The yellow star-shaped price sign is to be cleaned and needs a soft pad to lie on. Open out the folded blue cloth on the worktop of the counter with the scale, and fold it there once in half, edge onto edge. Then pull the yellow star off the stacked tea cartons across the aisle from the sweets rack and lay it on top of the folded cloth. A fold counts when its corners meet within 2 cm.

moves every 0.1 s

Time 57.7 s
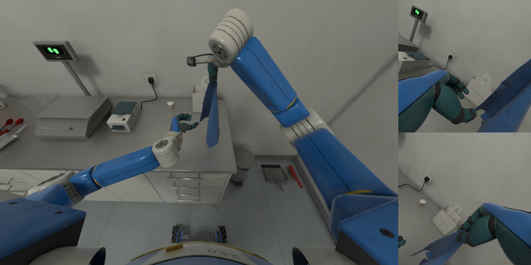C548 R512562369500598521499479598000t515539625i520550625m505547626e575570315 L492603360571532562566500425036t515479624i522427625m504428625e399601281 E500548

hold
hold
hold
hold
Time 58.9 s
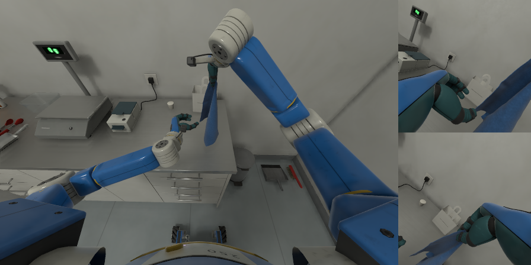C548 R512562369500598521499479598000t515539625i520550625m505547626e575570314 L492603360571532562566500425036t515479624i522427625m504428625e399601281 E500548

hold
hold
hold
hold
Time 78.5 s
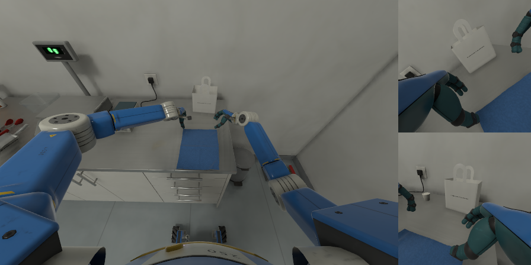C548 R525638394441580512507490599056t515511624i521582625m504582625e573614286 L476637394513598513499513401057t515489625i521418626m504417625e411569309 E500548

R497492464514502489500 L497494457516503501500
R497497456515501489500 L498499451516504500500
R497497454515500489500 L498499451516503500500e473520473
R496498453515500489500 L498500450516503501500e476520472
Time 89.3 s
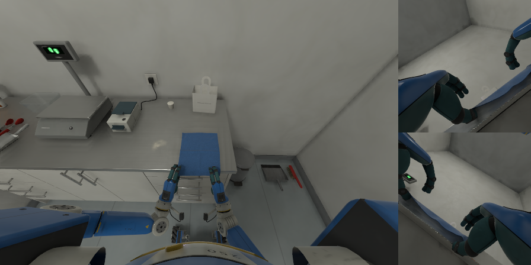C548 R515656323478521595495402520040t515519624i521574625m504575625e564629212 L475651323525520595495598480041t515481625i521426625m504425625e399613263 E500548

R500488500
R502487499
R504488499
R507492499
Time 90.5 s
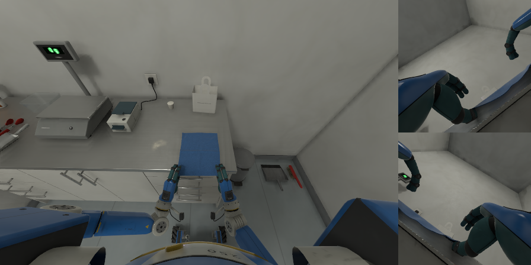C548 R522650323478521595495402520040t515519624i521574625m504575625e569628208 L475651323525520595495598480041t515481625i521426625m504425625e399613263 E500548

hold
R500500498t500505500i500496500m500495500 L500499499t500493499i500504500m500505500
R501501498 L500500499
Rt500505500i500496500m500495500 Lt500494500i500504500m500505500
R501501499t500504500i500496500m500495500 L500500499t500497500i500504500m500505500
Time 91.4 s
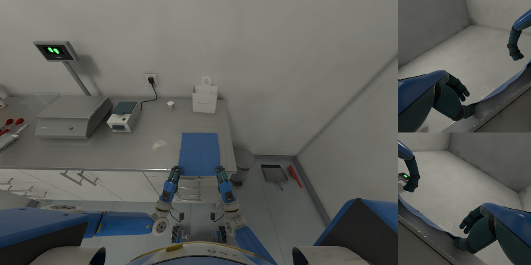C548 R522652322478521595495402520021t515528624i521566625m504564625e569628208 L475652323525520595495598480021t515471624i521435625m504436625e399613263 E500548

R501500499t500504500i500496500m500495500 L500500499t500496500i500504500m500505500
R501501499t500504500i500496500m500495500 Lt500496500i500504500m500505500
R501501499t500505500i500496500m500495500 Lt500496500i500504500m500505500
R500501499t499505500i500496500m500495500 L501500499t500496500i500504500m500505500
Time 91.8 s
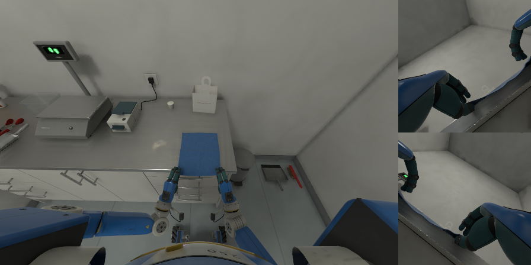C548 R523652322478521595495402520011t516533625i521561625m504557625e569628208 L475653323525520595495598480011t516467624i521440625m504443625e399614263 E500548

Rt499505500i500496500m500495500 Lt499496500i500504500m500505500
R500499499t500505500i500495500m500495500 L500499499t499496500i500504500m500505500
Rt500506500i500495500m500495500 Lt500496500i500504500m500505500
Rt500506500i500495500m500495500 Lt500495500i500504500m500506500
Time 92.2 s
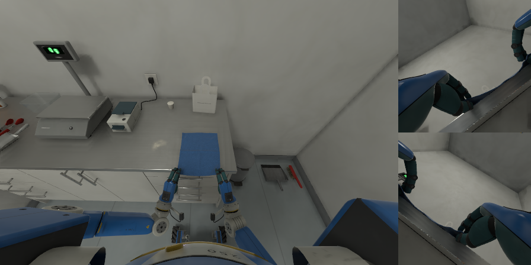C548 R522653322478521595495402520001t515538625i521555625m504551626e569628209 L475653323525520595495598480000t515462624i521444625m504449626e399614263 E500548

Rt500507500i500495500m500495500 Lt500495500i500505500
Rt500508499i500494499 Lt500495500i500505500
Rt500509499i500493499 Lt500493499i500506499
R500496502497500499500t500508497i500496498 L501495501497500501500t500494499
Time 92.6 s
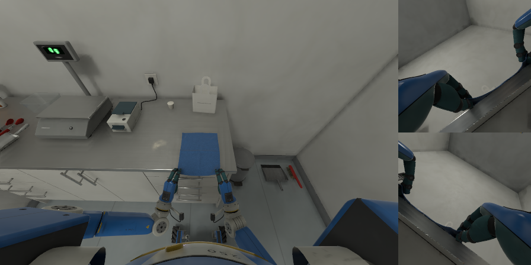C548 R522653322478521595495402520000t515539626i522553626m504550627e569628209 L475653323525520595495598480000t515461626i521447626m504451627e399614263 E500548

R500490505492500498500t501517495i499490497m501494497 L501489504492500503500t501490497i499506498m500505498
R500483507488500498500t501523492i498487495m501492495 L500483507488500504500t501484494i499510496m501506496
R500478510486500497500t502526491i498488495m501492495 L501480509485500504500t502480492i499513495m501507496
R499480509485500496500t501523493i498489496m500493496 L501480509485500504500
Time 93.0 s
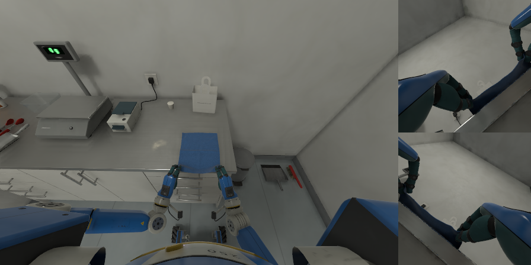C548 R522648325479537591492407536000t515538626i521550626m504548626e568626203 L475648325524537590490593464000t516460625i522448626m505452626e392607264 E500548

R500481506486500497500t501521493i499490496 L501481507487500504500
R501486503491500498500t501519494i499491496m500494497 L501486503491500502500
R501493500496500499500t501516496i500493498m501496498 L501492501496500501500
R501498499
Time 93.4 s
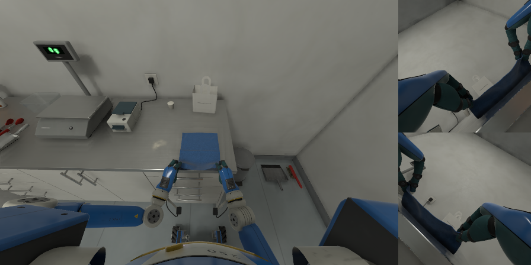C548 R522643326481550584489413549000t515538627i521550625m503548626e564624199 L475643327522550584487587452000t516460625i523448626m505453626e388602265 E500548

hold
hold
hold
L501499498
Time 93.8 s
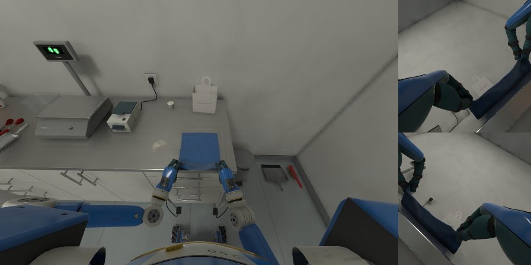C548 R522643326481550584489413549000t516539627i522551626m504548626e564624198 L475643327522550584487587452000t516460625i523448626m505453626e388602265 E500548

hold
L501499498
hold
hold
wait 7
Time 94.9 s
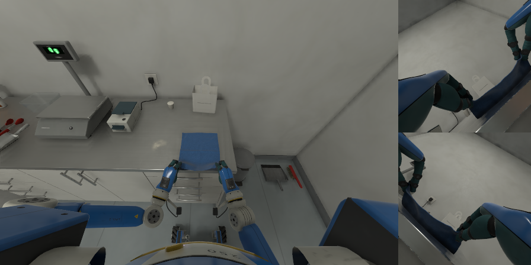C548 R522643326481550584489413549000t516539627i522551626m504548626e564624198 L475643327522550584487587452000t516460625i523448626m505453626e388602265 E500548

Re493499498
Re487498496
Re486498496
Re486499497
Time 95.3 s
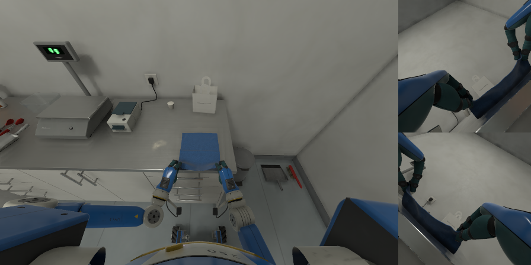C548 R522643326481550584489413549000t516539627i522551626m504548626e559624197 L475643327522550584487587452000t516460625i523448626m505453626e388602265 E500548

Re486499497
Re487499497
R501498499e486498497
R501497500e487498498 L501498500499500500500
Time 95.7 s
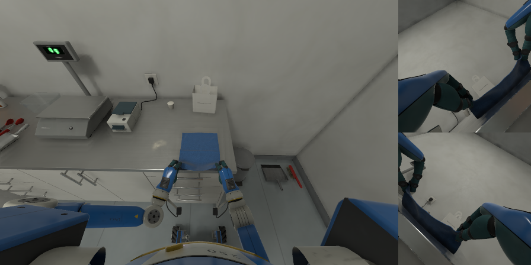C548 R522643326481550584489413549000t516539626i522551626m504548626e554624196 L475643327522550584487587452000t516460625i523448626m505453626e388602265 E500548

R501495504497500499500e496501502 L501495504497500501500
R500492509493500499500 L501491509493499502500
R501487515488500498500 L502487515488499503500e494485513
R502484520485501497500 L502483520485499504500e494479518
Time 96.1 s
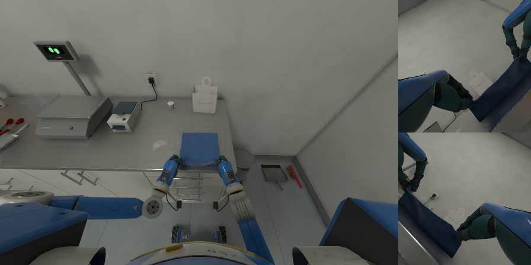C548 R523640331483561577487421559000t516539626i522551626m504548626e556625200 L476640332520561577485579441000t516460625i523448626m505453626e387599268 E500548

R502482522483502496500t500517495i498492497e532512536 L502482523484499504500e495477520
R501482522483502497500t500516496e532513546 L503482523483499504500
R501483522483501497500t500516495e530511554 L502483523483499505500
R502486523482501496500e521508558 L502485522483499505500
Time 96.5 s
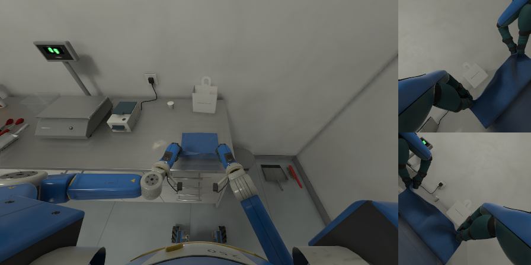C548 R523634340488579560485439577000t515539626i521551626m504548626e569630218 L476634341514579560482561423000t516459625i523448626m505453626e385589277 E500548

R502489524482501496500e510505559 L502489524483499504500
R501492525482501497500t501518494i499491496m501495497e503502560 L502492526482499504500
R501496527483501497500t501520494i499490496e504497562 L502495528482499504500
R501499530483501497500t501522493i498489496m501494497e500493561 L502498530483499504500
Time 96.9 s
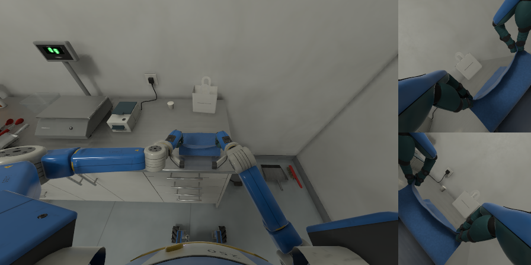C548 R523632351493592538483461591000t515538627i522550625m504548626e572631243 L476632352508592537480538410000t516459625i523448626m505453626e388578288 E500548

R502502531482502497500t501524493i498489496e493490558 L502502531483498504500
R501504531482502497500t502525491i498488495m501493496e491487555 L502504531482498503500
R501506530483501497500e496483553 L502506530483499503500
R501508529484501497500e501479550 L501508529484499503500
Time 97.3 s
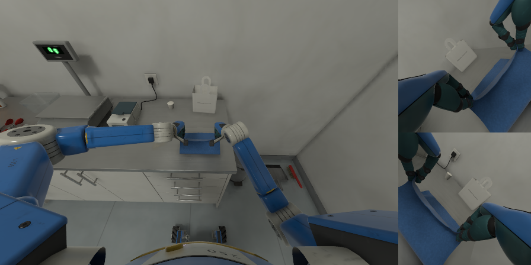C548 R524635364498599513484487598000t515539626i521550625m505548626e570626267 L476635365503599513480514403000t516459625i523448626m505453626e395570299 E500548

R502510528485501497500i499487495e498478545 L502511528484499503500
R502513528486500498500 L502514528485499503500
R501516528486500498500 L502516528486500503500
R501517527487500498500 L502517526487500503500
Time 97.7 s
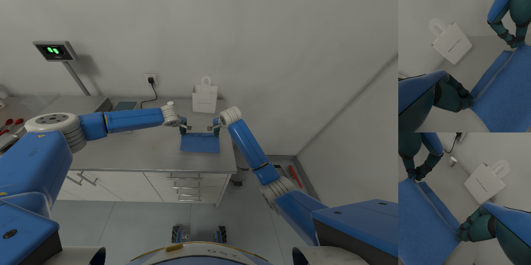C548 R524642375502600491484510598000t516539626i522550626m505548626e567616284 L477642377498600491481491402000t516459625i523448626m505453626e407567307 E500548

R500516521491500498500e494479527 L501516520491500502500
R501515514494500499500e501483520 L501515514494500501500
R502513508e501490511 L500513508
R501511504 L501511504
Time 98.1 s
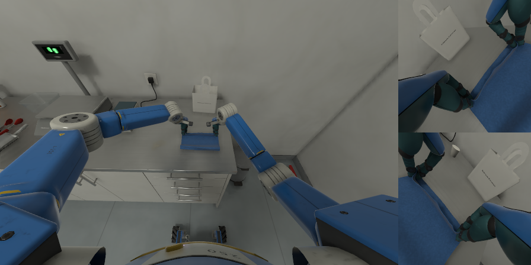C548 R524649381503598482485518597000t516539626i522550626m505548626e565609292 L477649382497598483481482403000t516459625i523448626m505453626e416570311 E500548

R500507501t501522493i498489496m499493497 L500507501
Rt500517495i498492497m499495498
R500498499t500515496i499493498
hold
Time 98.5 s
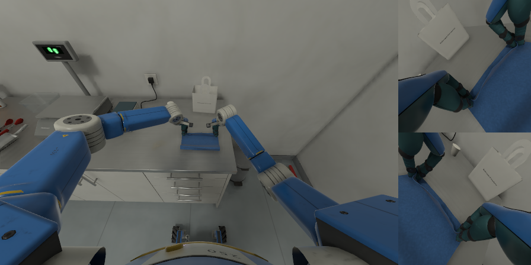C548 R524650381503598483485517597000t515540626i522552626m504548626e565610293 L477650383497599483481483403000t516459625i523448626m505453626e417571311 E500548

Rm501496498 L500498498
hold
hold
hold
R500499500t500512496i498493497m500498498 L500498501t500484494i497510496m500504497
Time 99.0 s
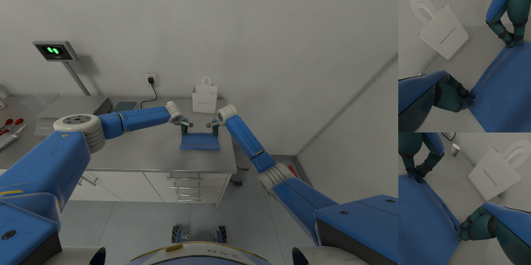C548 R524650381503598483485517597000t515540626i522552626m504548626e565610293 L477650383497599483481483403000t516459625i523448626m504453626e417571311 E500548

R500499501t500503498i499501499m500506499 L500498502t500495497i498501498m500495499
R500498501t500492499i499512501m500514501 Lt499508499i499491499m500486500
Rt500488498i500515500m500516500 Lt500513500i500485500m500484500
Rt500487499i500511499m500512499 Lt500515500i500488499m500486500
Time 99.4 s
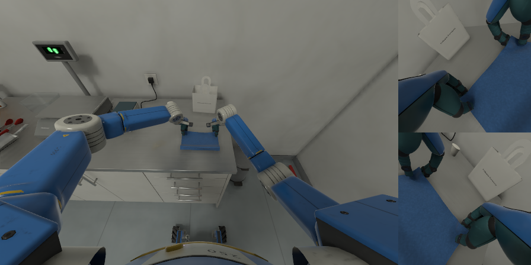C548 R524650382503598483485517597015t515533625i521564626m504563626e565609293 L477650383497599483481483403015t515467624i521437626m504438625e417571311 E500548

Rt500493499i500504499m500505499 Lt500508500i500494500m500493500
Lm500498500
Li500501500
L500499499
hold
R500499500t500494501i500506500m500506500 L500499500t500506500i500493500m500493500
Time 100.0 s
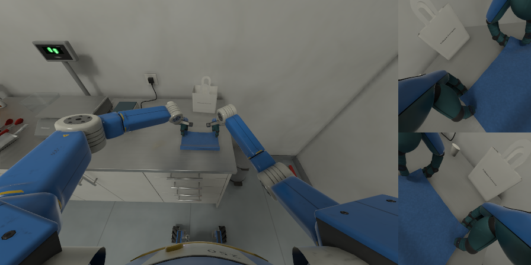C548 R524650382503598483485517597022t515528624i521566626m504565625e565609293 L477650383497599483481483403023t515472624i521434625m504434625e417571311 E500548

R500498506503500500500t500489501i500511500m500511500 L500498505503500500500t500510500i500489500m500489500
R501497512506500501500t500490500i500509500 L500496512506500499500
R502492513509500502500 L499492513509500498500
R503486511512500502500 L498486511512500497500
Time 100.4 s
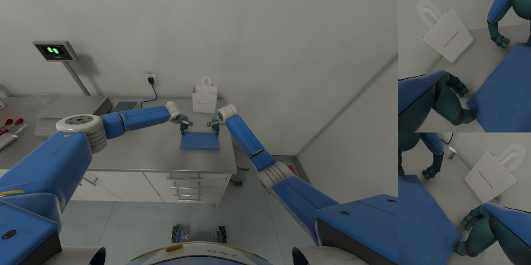C548 R524649387501600490484510598043t515518624i521576626m504576625e565609293 L477649388498600491481491402043t515482624i521424625m504424625e417572311 E500548

R505476505514500502500 L495475505515500497500
R507467497516500502500 L492466497516500497500
R510465485516500502500 L489465484516499497500e465492484
R513468474516500502500 L485468472515499497500
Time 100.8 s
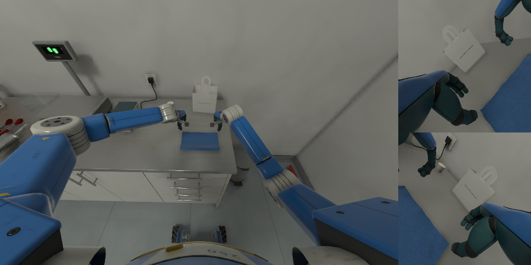C548 R527637387498599513484487598044t515518624i521576626m504576625e571614286 L474637388502599514482514403044t515482624i521424625m504423625e406569306 E500548

R515471464516501503500 L482472462515498498500
R517473458515501503500 L480474456515498498500
R518473455515501502500 L480475454515498497500
R518474455515500502500 L480475454514498497500e466500464
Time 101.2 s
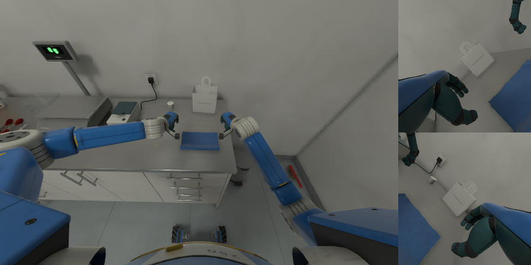C548 R534625372495593535486464592044t515517624i521576626m504576625e581622268 L466625372506593535485536408044t515482624i521424625m504423625e388570292 E500548

R518477454514500502500 L480477454514498498500e470496465
R518480455513501502500 L481479455513498498500
R517485454512501502500 L483485454512499498500
R515489454511500501500 L485490453511499499500
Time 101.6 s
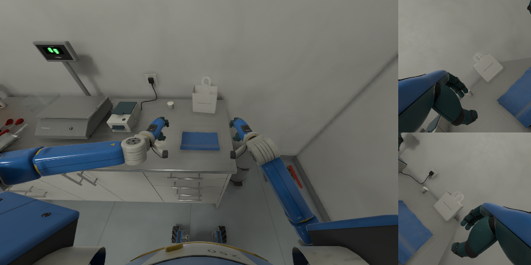C548 R541617354492584553488446584044t515517624i521576626m504576625e588626244 L458617354508584553488554416044t515482624i521424625m504423625e376569276 E500548

R514491455511500501500 L486492454511499499500
R512493459510500501500 L488493458510500499500
R508495471506500501500 L492496471506500499500
R504497486503500501500 L496498485503500500500e496508482
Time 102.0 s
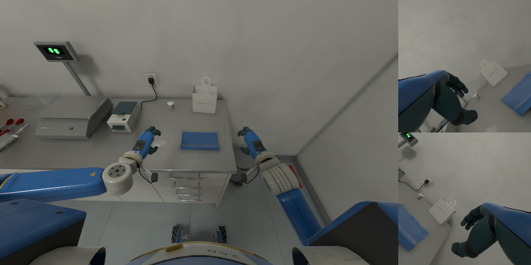C548 R546613338491576564489435575044t515517624i521576626m504576625e590624222 L453613338509576564490565425044t515482624i521424625m504423625e370569264 E500548

R503499495 L501500493501501500500e499519480
R503500496501500500500 L511502493500503499500e505544468
R503499493 L509499493501502499500e513564449
R502497491502500500500 L492496493502498500500e518562436
